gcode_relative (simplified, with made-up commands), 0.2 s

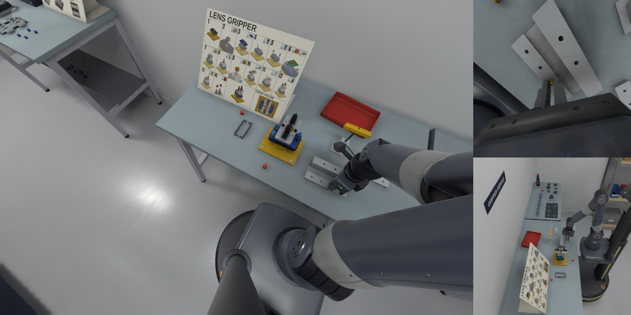R 315 -15 25, 0 1 -100, 94 -34 0, 10. Base. Head 30 64. Camera -6 184 611, 38 22 -90, 50 -87 0

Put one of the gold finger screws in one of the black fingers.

G91 G1 X0.0 Y0.2 Z0.8 A0.0 B0.0 C0.0 S7.0
